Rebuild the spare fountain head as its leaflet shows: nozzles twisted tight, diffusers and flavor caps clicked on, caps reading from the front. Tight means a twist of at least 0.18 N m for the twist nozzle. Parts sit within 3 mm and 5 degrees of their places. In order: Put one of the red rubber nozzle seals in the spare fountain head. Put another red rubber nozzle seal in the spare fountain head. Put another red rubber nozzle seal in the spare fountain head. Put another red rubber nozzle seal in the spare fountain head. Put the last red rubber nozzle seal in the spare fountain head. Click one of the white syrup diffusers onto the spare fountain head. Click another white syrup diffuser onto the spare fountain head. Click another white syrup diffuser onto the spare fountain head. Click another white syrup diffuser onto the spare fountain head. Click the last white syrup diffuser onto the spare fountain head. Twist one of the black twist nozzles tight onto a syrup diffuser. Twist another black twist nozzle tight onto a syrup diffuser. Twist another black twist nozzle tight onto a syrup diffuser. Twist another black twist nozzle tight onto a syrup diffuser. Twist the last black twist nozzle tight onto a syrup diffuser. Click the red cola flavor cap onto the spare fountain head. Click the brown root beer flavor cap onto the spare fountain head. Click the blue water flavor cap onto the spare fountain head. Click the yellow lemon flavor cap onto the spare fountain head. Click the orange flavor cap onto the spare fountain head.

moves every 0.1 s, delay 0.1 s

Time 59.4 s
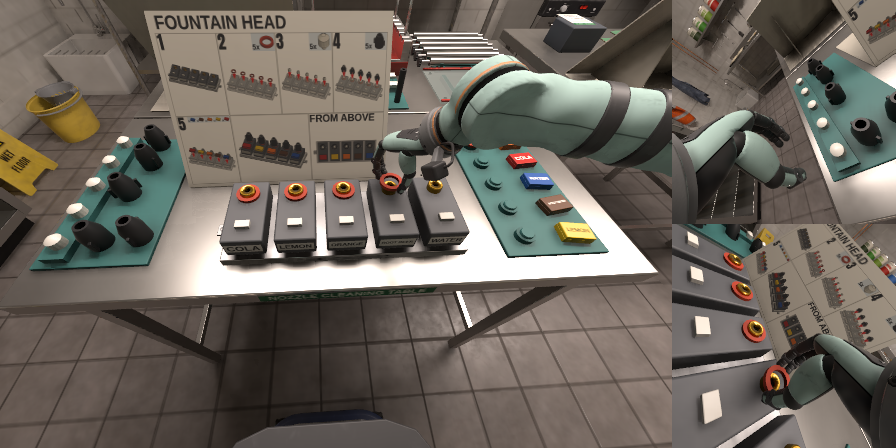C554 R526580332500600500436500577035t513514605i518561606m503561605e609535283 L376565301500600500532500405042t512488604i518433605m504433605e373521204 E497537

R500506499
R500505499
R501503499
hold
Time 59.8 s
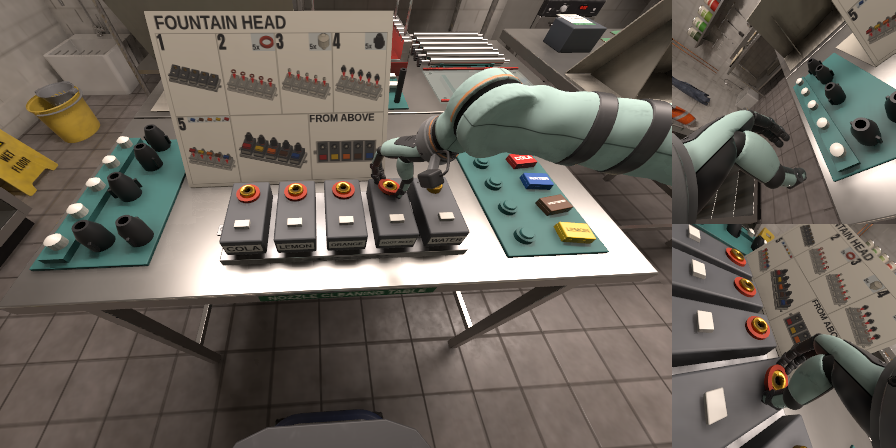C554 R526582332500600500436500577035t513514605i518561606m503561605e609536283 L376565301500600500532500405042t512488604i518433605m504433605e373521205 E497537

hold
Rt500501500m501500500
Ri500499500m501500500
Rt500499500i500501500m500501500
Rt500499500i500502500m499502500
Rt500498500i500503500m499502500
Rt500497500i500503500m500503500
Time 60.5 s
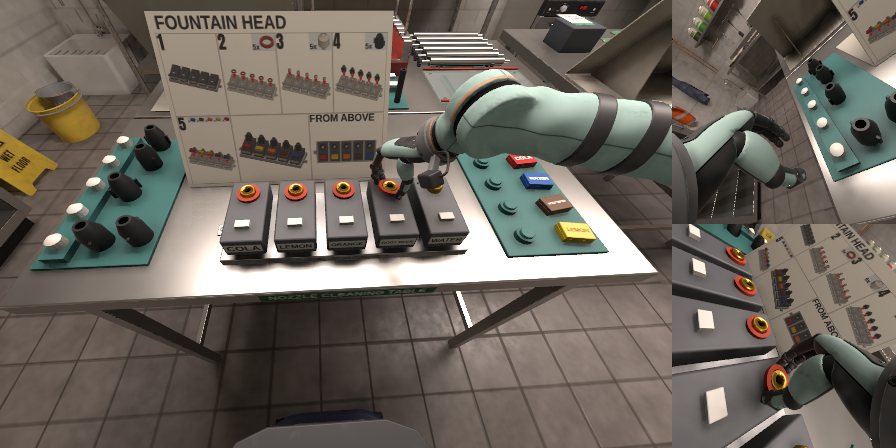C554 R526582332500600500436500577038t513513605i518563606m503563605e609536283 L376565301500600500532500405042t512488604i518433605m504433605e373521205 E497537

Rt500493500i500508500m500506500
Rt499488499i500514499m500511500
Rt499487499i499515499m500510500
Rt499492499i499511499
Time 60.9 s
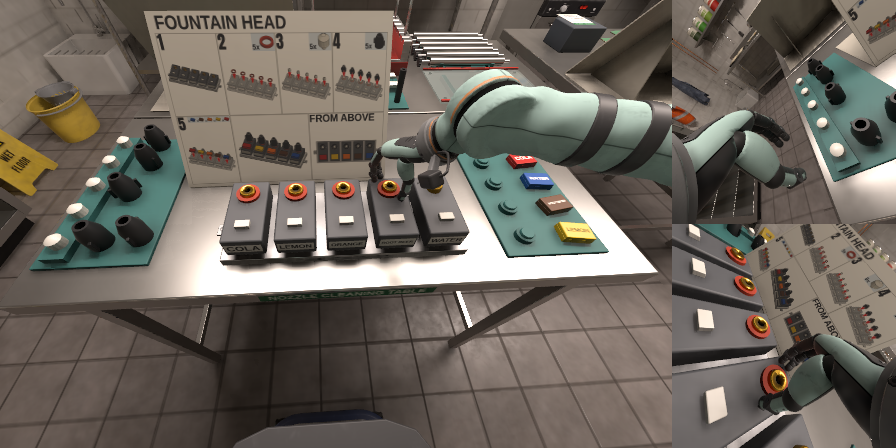C554 R526582332500600500436500577058t513503605i518575605m503572605e609536283 L376565301500600500532500405042t512488604i518433605m504433605e373521205 E497537

Rt500500499i500502500m500504500
Rt500503500i500497500m500503500
hold
Rm500501500
R501498499t500501500m500499500
R501494498
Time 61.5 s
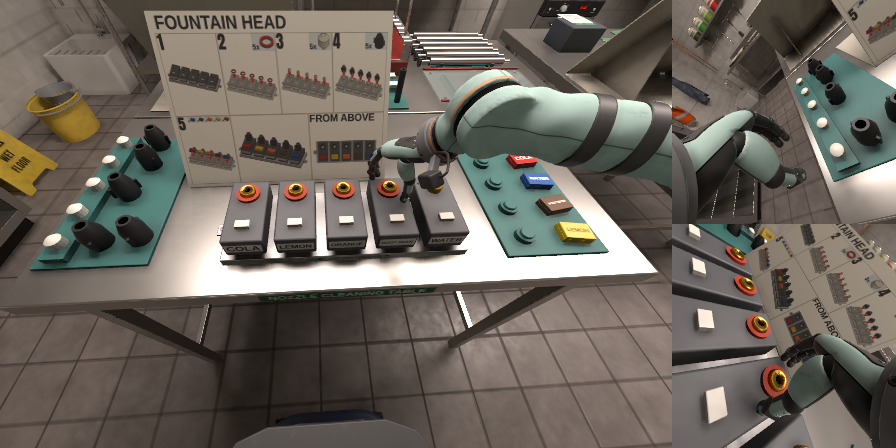C554 R526582332500600500436500577061t512503604i518576605m503576605e609536283 L376565301500600500532500405042t512488604i518433605m504433605e373521204 E497537

R502490498
R502490498
R501492498
R501495498
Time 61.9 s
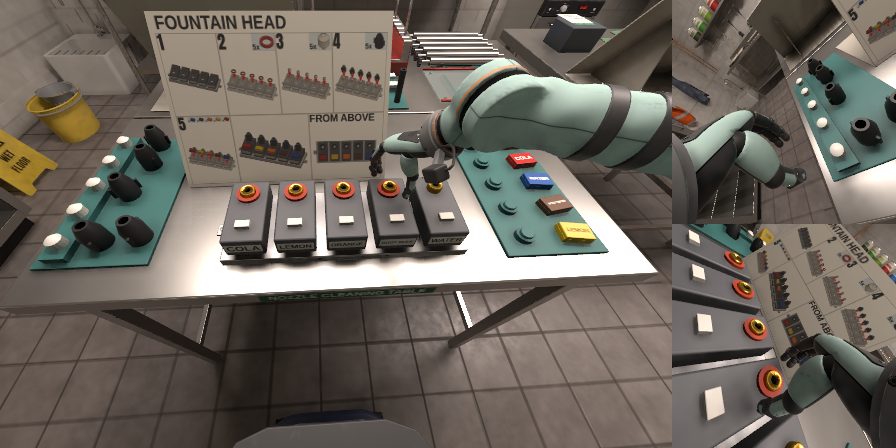C554 R526579332500600500436500577060t512503604i518576605m503575605e609534283 L376565301500600500532500405042t512488604i518433605m504433605e373521204 E497537

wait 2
Rt500504500i500496500m500497500
Rt500510500i500490500m500492500
Rt500513500i500487500m500488500
Rt500512500i500487500m500488500
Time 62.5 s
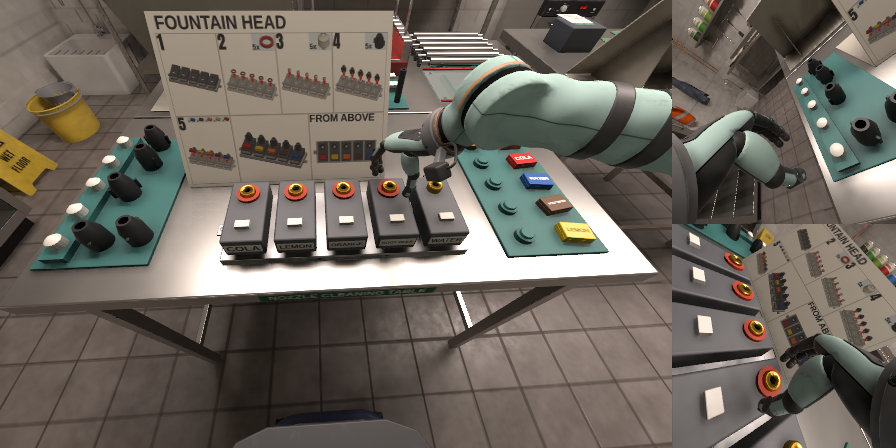C554 R527579332500600500436500577049t512509604i518570605m503571605e609534282 L376565301500600500532500405042t512488604i518433605m504433605e373521204 E497537

Rt500503500i500498500m500499500
Rt501516497i500491498m500496498
Rt500501500i500497500m500496500
Rt500502500m500495500
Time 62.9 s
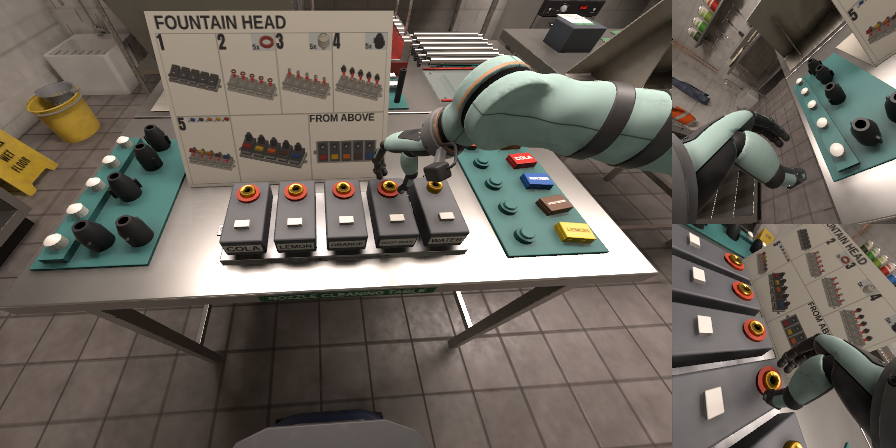C554 R527579332500600500436500577028t513521603i518560604m503563605e609534282 L376565301500600500532500405042t512488604i518433605m504433605e373521204 E497537

Rt500497501m500497501
Rt501514497i500492498m500497499
Rt500500501i500500501m500499500
Rt501509498i500494499m500496499
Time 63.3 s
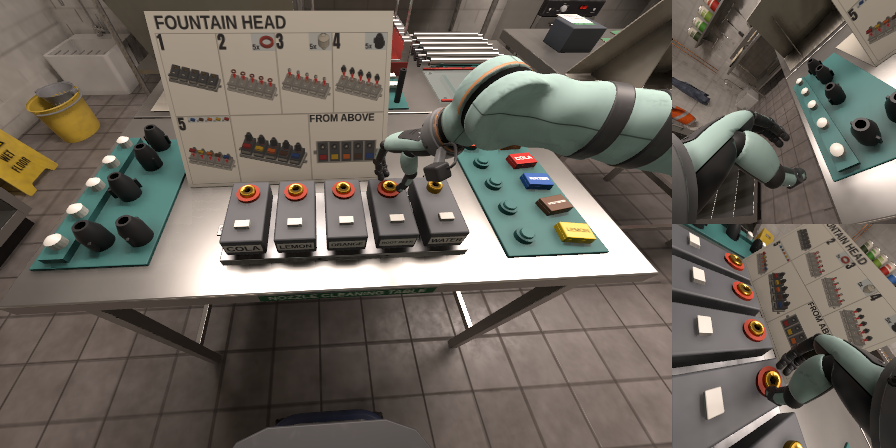C554 R527579332500600500436500577019t513525603i518555604m503558605e609534282 L376565301500600500532500405042t512488604i518433605m504433605e373521204 E497537

Rt500493501i500504501m500500501
Rt500495501
hold
Rm500501500
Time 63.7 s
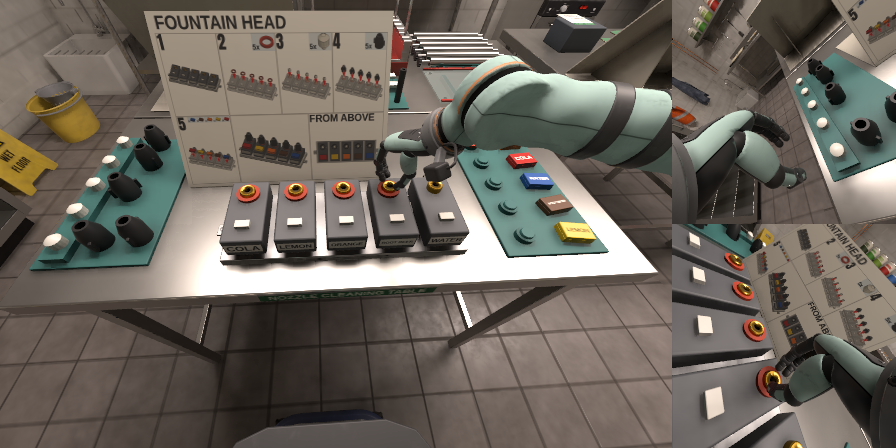C554 R527579332500600500436500577023t513522604i518557605m503558605e609534282 L376565301500600500532500405042t512488604i518433605m504433605e373521204 E497537

R500499499
R500502499
R501504499
R501505499
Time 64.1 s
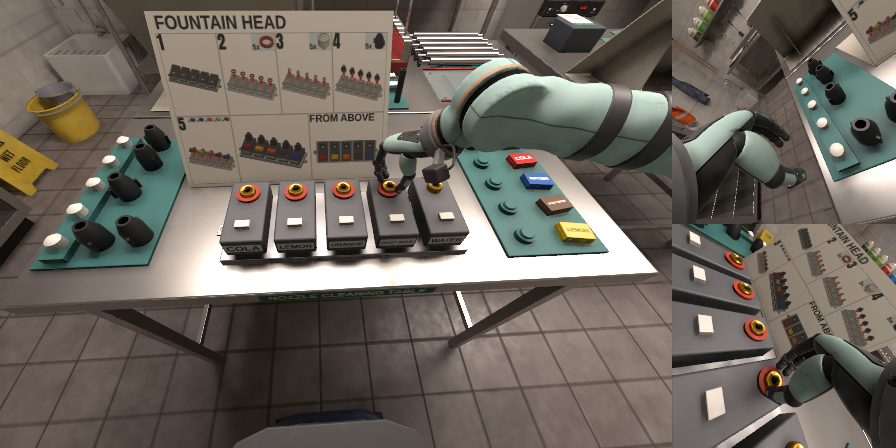C554 R526580332500600500436500577025t513520605i518558605m503558605e609535283 L376565301500600500532500405042t512488604i518433605m504433605e373521204 E497537

R501504499
R501504499
R501504499
R501504499
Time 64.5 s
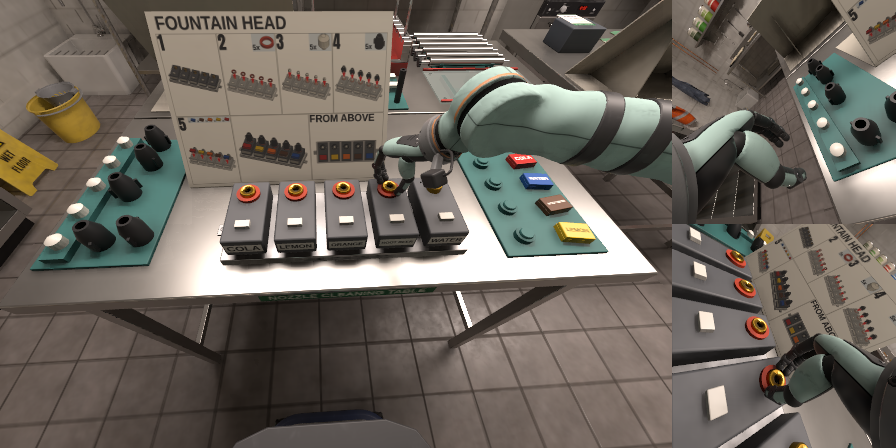C554 R526581332499600501436499577025t513520605i517558605m503558605e609536283 L376565301500600500532500405042t512488604i518433605m504433605e373521205 E497537

Ri500501501
R501501499
R501497499m501501501
R501494499i501502501
R501491499i501502500
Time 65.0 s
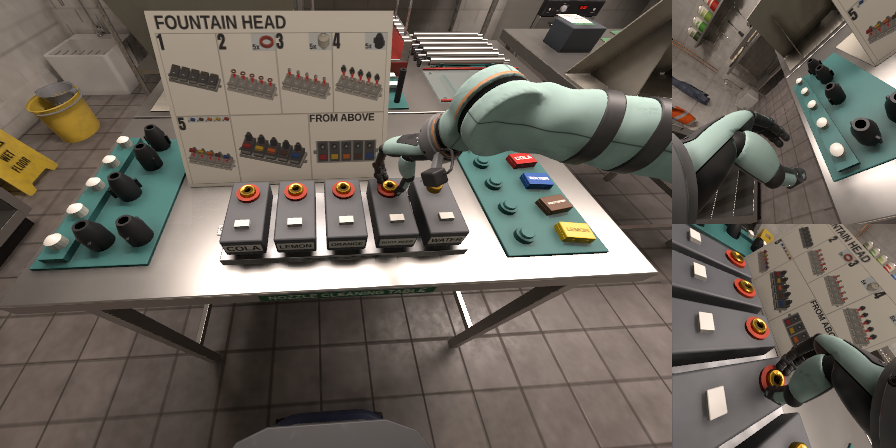C554 R526580332500600500436500577026t513520605i518559606m504559606e609535282 L376565301500600500532500405042t512488604i518433605m504433605e373521204 E497537

Ri500500499
R501496498m499500500
hold
hold
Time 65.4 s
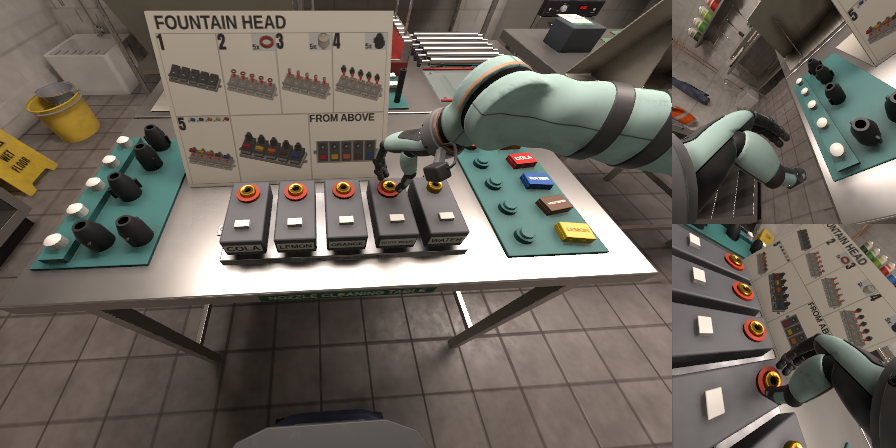C554 R527579332500600500436500577026t513520605i518558605m503559606e609534282 L376565301500600500532500405042t512488604i518433605m504433605e373521204 E497537

hold
Rt500495500i500506501m500505500
R501498499t500489500i500511501m500511500
Rt500484500i500516501m500515500
R501497500i500512500
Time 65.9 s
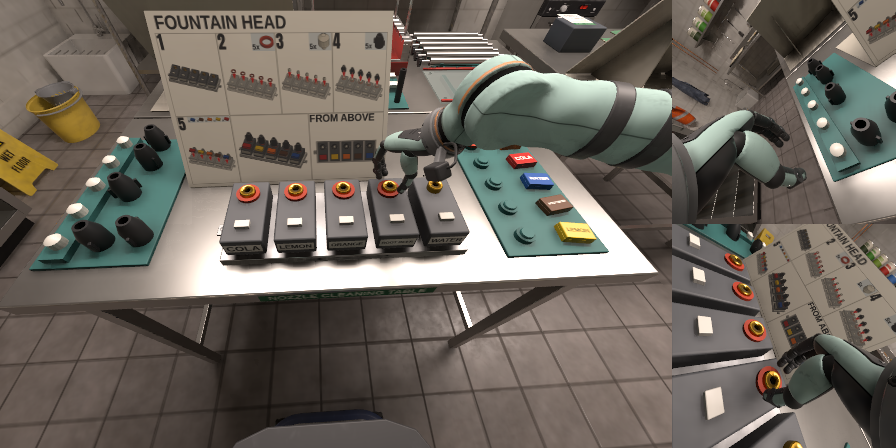C554 R527579332500600500436500577044t513512605i518568606m503568606e609534282 L376565301500600500532500405042t512488604i518433605m504433605e373521204 E497537

R503493502
R508489505500501500500i500502499
R520490515500503500500
R531494524500505500500e507497493
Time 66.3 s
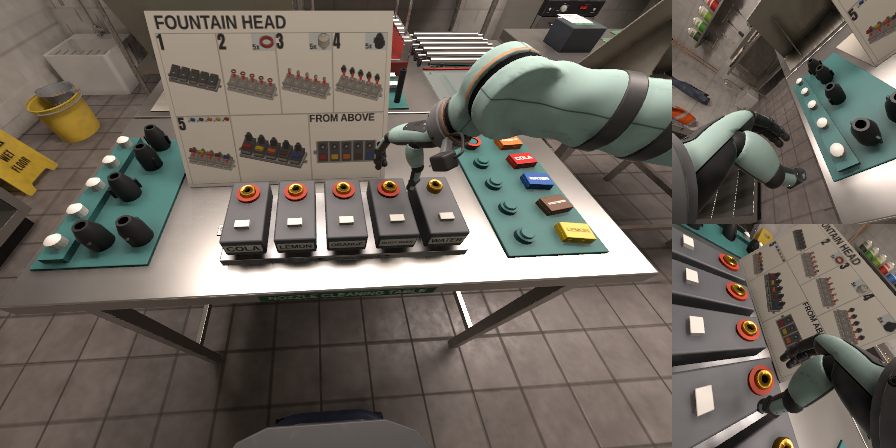C554 R531575336500600500438500578058t513504605i518575605m503574606e611533281 L376565301500600500532500405042t512488604i518433605m504433605e373521204 E497537

R536498530500507500500
R539499532500509500500
R540500533501509500500
R539501532501509499500
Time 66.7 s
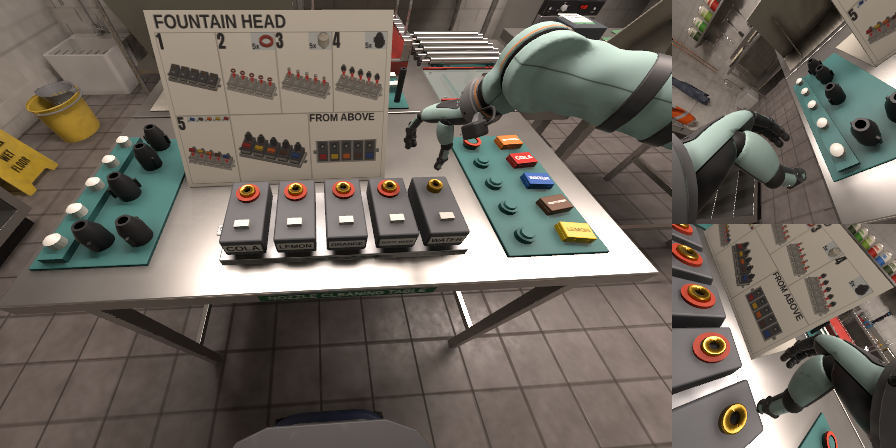C554 R547575350499600500447500585059t513504605i518575605m503574606e613533279 L376565301500600500532500405042t512488604i518433605m504433605e373521204 E497537

R539502532500509499500
R539502532500509500500
R539502532501509500500
R539502532501509499500
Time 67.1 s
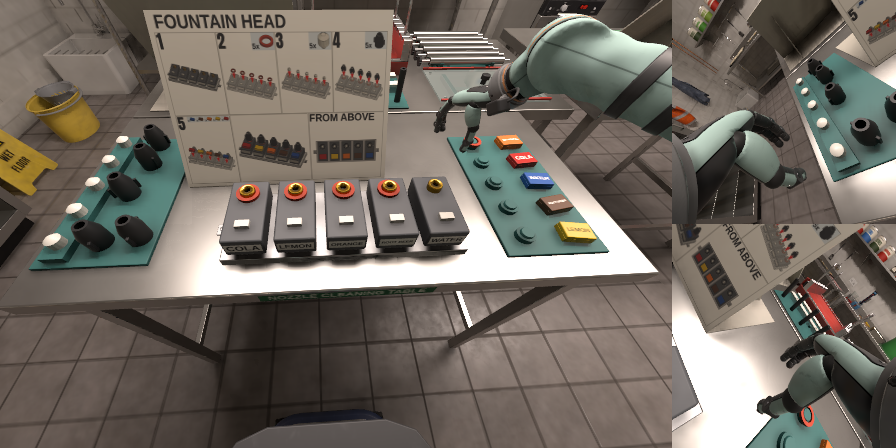C554 R564577364499600499459501591059t513504605i518575605m503574606e612536280 L376565301500600500532500405042t512488604i518433605m504433605e373521204 E497537

R539503533501509499500
R538504532501509499500
R534506528501507499500
R528508523501505500500
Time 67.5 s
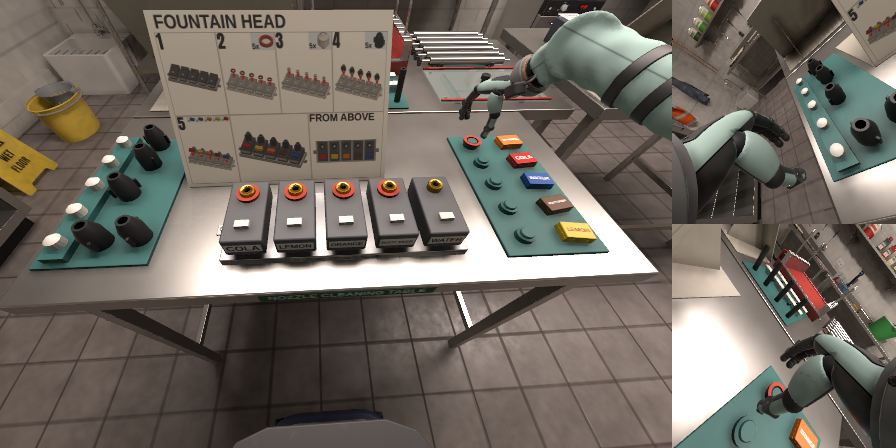C554 R580579379500600499470501596059t513504605i518575605m503574606e606539286 L376565301500600500532500405042t512488604i518433605m504433605e373521204 E497537

R518509515
R509510507501501499500
R504507502501501499500
R501504500
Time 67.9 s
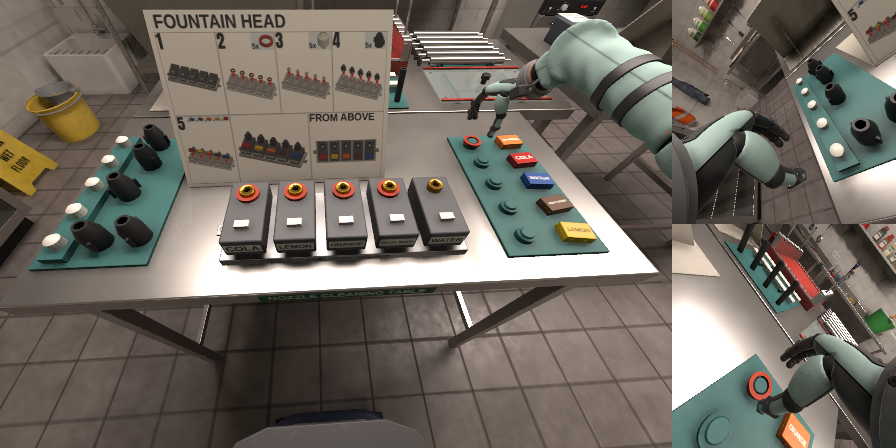C554 R586583383500600499473500596059t513504605i518575605m503574606e602542288 L376565300500600500532500405042t512488604i518433605m504433605e373521204 E497537

R500503499
hold
hold
hold
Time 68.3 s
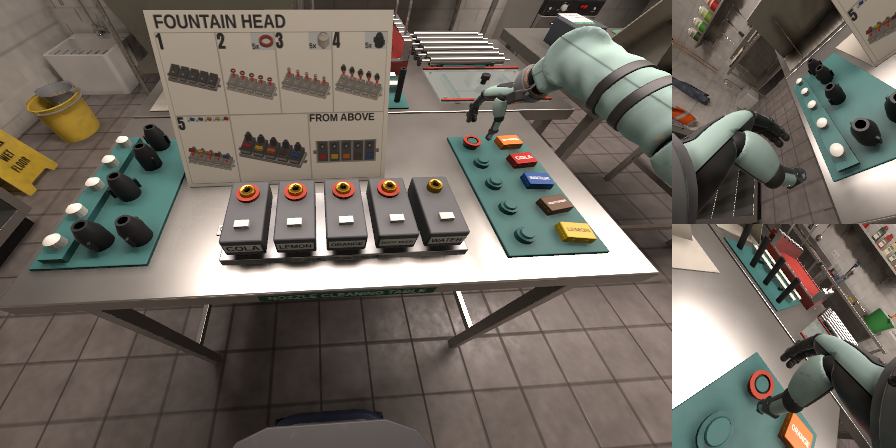C554 R586584383500600500473500596059t513504605i518575605m503574606e602543289 L376565300500600500532500405042t512488604i518433605m504433605e373521204 E497537

hold
hold
R500498498
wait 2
R499507498
R499515498
R500517499
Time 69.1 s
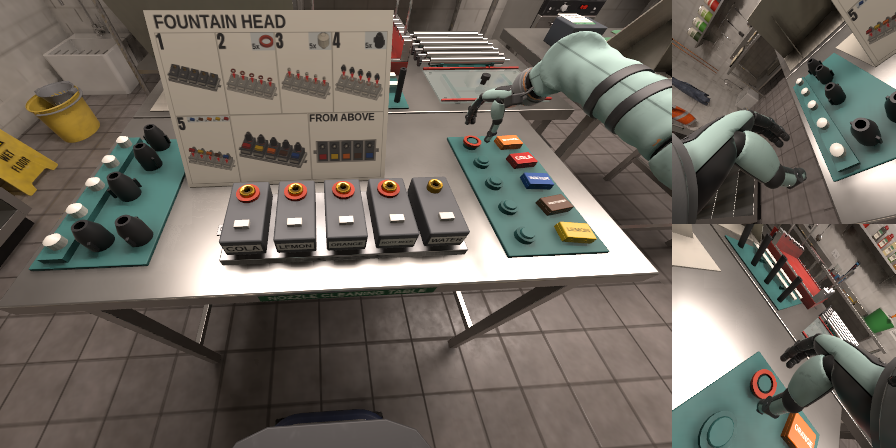C554 R585588383500600500473500596059t513504605i518575605m503574606e602545289 L376565301500600500532500405042t512488604i518433605m504433605e373521204 E497537

R500514499
R500509499e496502502
R501505498e497501502
hold
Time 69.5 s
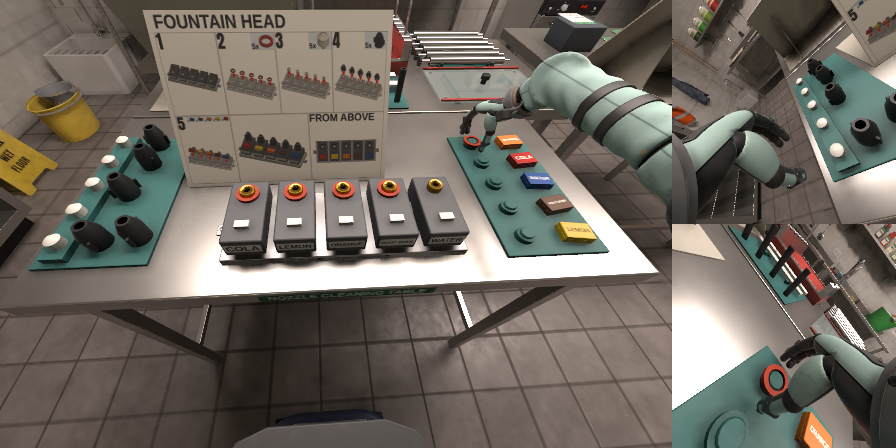C554 R586593383500600500473500596059t513504605i518575605m503574606e602546289 L376565301500600500532500405042t512488604i518433605m504433605e373521204 E497537

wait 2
R500499499t500505500i500494500m500494500
Rt500510500i500488500m500489500
R500499498t500511500i500488500m500488500
R500499498t500509500i500495500m500494500
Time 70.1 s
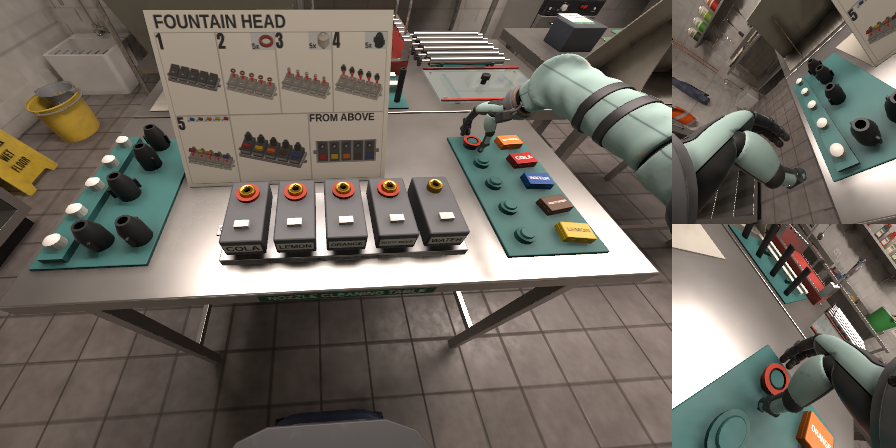C554 R585593383500600500473500596046t513509605i518567605m503568606e602546289 L376565300500600500532500405042t512488604i518433605m504433605e373521204 E497537

Rt500503500i500497500m500497500
Rt500503500
Rt501512497i500491498m501494498
R500497498t502522494i500485496m501491497
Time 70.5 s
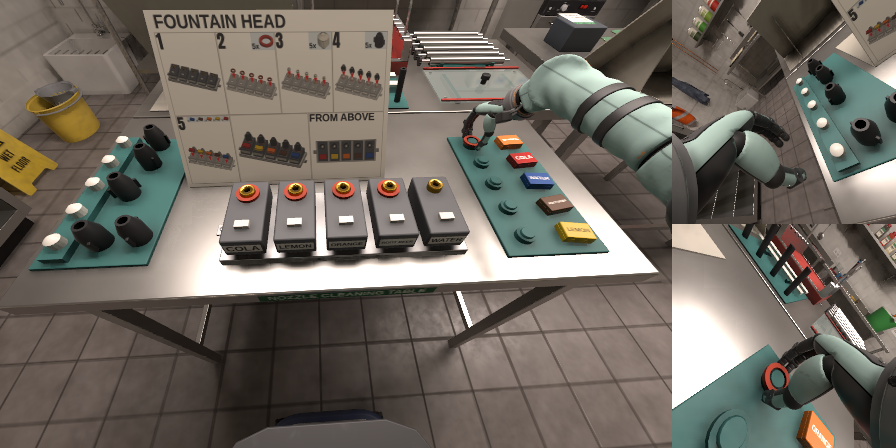C554 R585594383500600500473500596035t513515605i518563605m503563606e602546289 L376565301500600500532500405042t512488604i518433605m504433605e373521204 E497537

R500488498t501516497i500489498m500493498
R499479497t501517497i499488498m500492499
R492474488t501516497m500493499
R483475477t501512498i499491499m500495499
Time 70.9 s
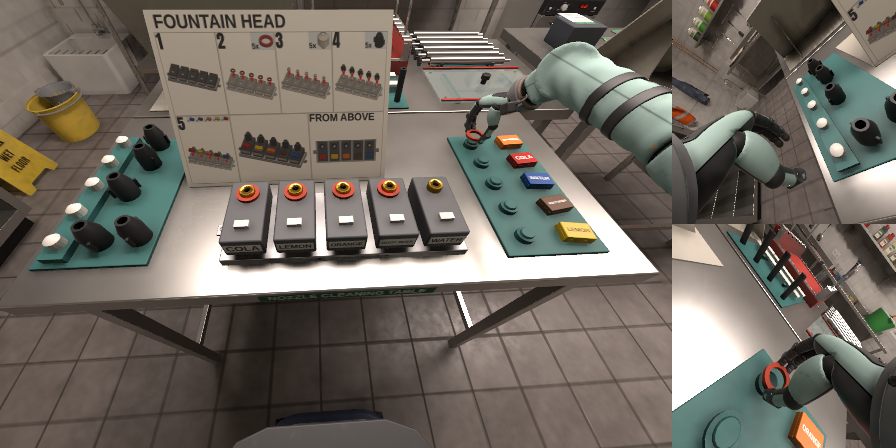C554 R584587381500600500473500596032t513516605i518561605m503560606e605543287 L376565300500600500532500405042t512488604i518433605m504433605e373521204 E497537

R477479467t500510498i500493499m500496499
R472484461t500508499i500494499m500497499
R470488459t500506499i500495499
R470490459t500505499i500497499m501498499
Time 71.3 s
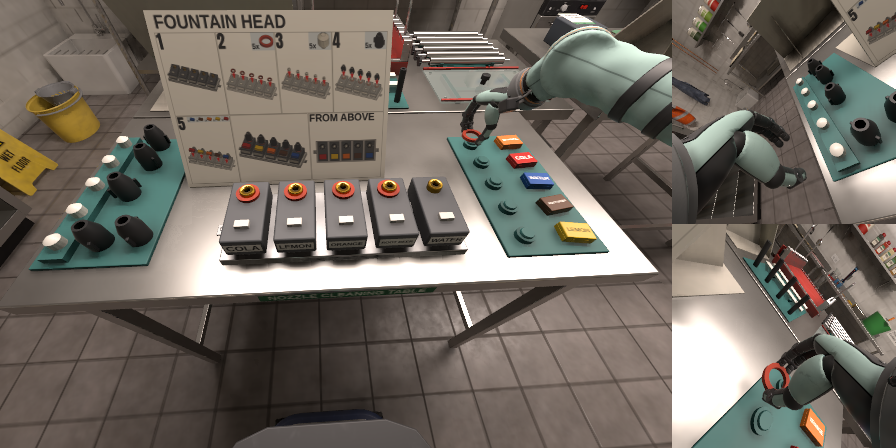C554 R572580366500600501473499596033t513515605i518561605m503560606e614536278 L376565301500600500532500405042t512488604i518433605m504433605e373521204 E497537

R469491459t500504499m501499499
R469492458t500503500i500499500
R469492458t500502500m500499500e504488492
R470493459t500506499i499497500m500498500
